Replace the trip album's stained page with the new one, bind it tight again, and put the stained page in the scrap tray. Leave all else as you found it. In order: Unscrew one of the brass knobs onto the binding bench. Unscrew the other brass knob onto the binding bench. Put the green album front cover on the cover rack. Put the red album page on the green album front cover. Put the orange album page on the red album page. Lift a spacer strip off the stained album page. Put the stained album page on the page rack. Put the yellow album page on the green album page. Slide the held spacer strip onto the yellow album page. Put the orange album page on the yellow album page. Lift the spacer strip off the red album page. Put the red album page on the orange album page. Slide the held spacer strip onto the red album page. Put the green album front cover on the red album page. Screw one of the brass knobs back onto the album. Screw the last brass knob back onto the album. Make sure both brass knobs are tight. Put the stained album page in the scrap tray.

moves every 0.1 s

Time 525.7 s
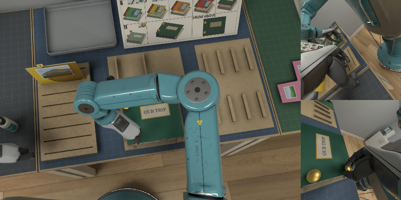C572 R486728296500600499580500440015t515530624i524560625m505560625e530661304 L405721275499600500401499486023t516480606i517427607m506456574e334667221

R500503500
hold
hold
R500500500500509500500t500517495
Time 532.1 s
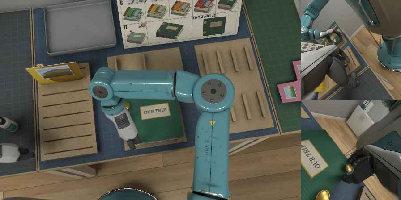C572 R486729296499600500547500412043t515518624i524576625m506575625e539665304 L405721275499600500401499486023t516480606i517427607m506456574e334667221

R500501500500458499500
R500499500500467499500e480494500
R500500499500478500500e486489499
R500500500501489500500
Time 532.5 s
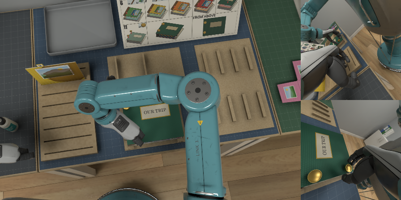C572 R485729295500600499579500439043t515518624i524576625m506575625e531662304 L405720275499600500401499486023t516480606i517427607m506456574e334667221

hold
hold
hold
Rt500502500i500498500m501498500
Rt500505500i500495500m501495500
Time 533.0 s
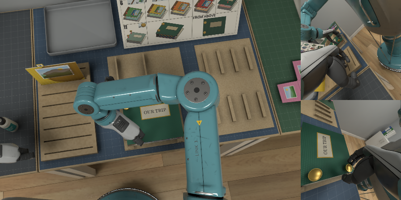C572 R485729296500600500580500440042t515518624i524575625m506575625e530662304 L405721275499600500401499486023t516480606i517427607m506456574e334667221

Ri500495500m500495500
Rt500504500i500495500m500495500
Rt500503500i500495500m500495500
Rt500503500i500495500m500495500
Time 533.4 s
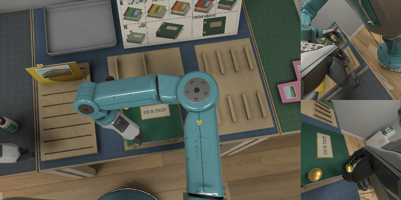C572 R485729296500600500580500440029t515523624i524568625m507568625e530662304 L405721275499600500401499486023t516480606i517427607m506456574e334667221

Rt500503500i500495500m500495500
Rt500503500i500495500m500495500
Rt500504500i500495500m500495500
Ri500499500m500500499
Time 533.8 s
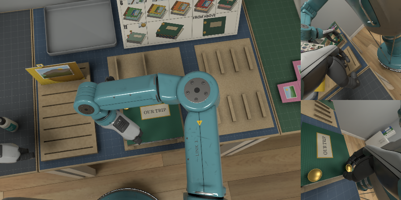C572 R486729296500600500580500440021t515527624i524563626m507563626e530662304 L405720275499600500401499486023t516480606i517427607m506456574e334667221

Rt500504500m500501499
Rt500504500
Rt500504500
Rt500501500i500497499m500499500
Rt501510497i499492498m499494498
Rt502519493i498488496m499490496
Rt502524491i497486496m499488495
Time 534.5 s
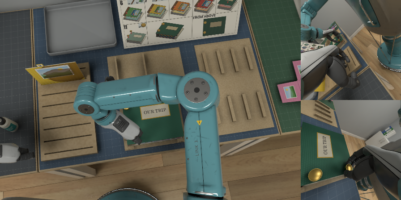C572 R485729296500600500580500440016t515532624i524563625m506563625e530662304 L405721275499600500401499486023t516480606i517427607m506456574e334667221

hold
hold
Rt503523491i498487495
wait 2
R500499500500509500500
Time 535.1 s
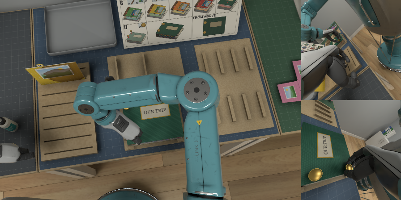C572 R485729296500600500580500440015t515532624i524562625m505563624e530662304 L405721275499600500401499486023t516480606i517427607m506456574e334667221

R500499500500520500500
R500500500500532500500e517503500
R500500500500541501500
R500500500500546501500e530502497
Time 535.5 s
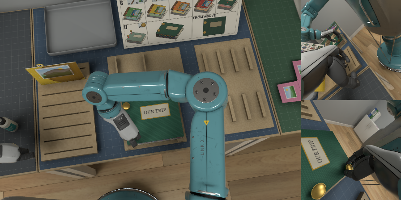C572 R486729296500600500547500412015t515533624i524562625m505563624e537663304 L405721275499600500401499486023t516480606i517427607m506456574e334667221

R500500500499546501500
R499500500499546500500e535500493
R499500500500546500500
R499500500500545500500
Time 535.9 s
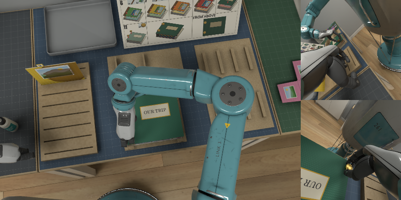C572 R486729296500600500481500402015t516533624i524563625m505562624e552664301 L405721275499600500401499486023t516480606i517427607m506456574e334667221

R499500500500545501500t500522491i497486495e538496485
R500500500500546501500
R500500500500546501500
R499500501500546500500e530488481
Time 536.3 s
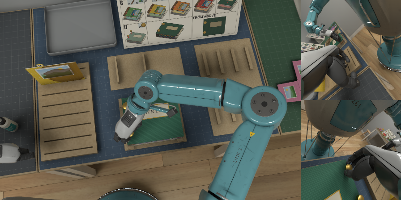C572 R486729296499600500424500435015t516532623i524562625m505562624e568662294 L405720275499600500401499486023t516480606i517427607m506456574e334667221

R499500501500545500500
R499500501501540500500
R499500501501534501500e508478489
R500501501500531501500e504483492
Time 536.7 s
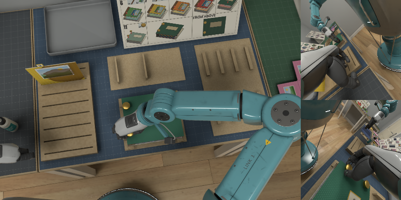C572 R486729296500600501401500489015t515532623i524562625m505562624e575654287 L405720275499600500401499486023t516480606i517427607m506456574e334667221

R500501500500530500500e507500494
R499501500500530500500e511520496 Le500503500
R499500500500530500500e509529498
R500500501500528500500
